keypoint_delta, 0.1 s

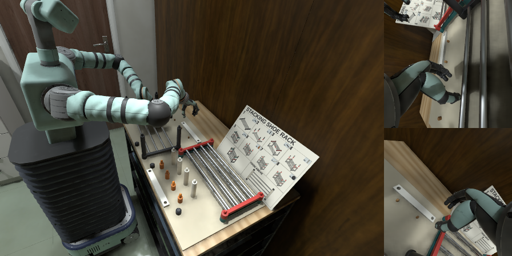R 26 594 910, -1 100 -1, 88 1 48, 44, tips 12 11 104, 20 67 105, 6 67 105. L -142 728 1049, 7 96 27, -97 0 26, 42, tips 13 -12 104, 20 -67 106, 5 -66 105. Base. Camera 783, 4 60 80, 100 -7 0

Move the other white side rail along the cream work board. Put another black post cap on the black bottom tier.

R507531540507500505499498500t500500500i500500500m500500500 L521499531489501497500501506t500501500i500500500m500500500 B500500500
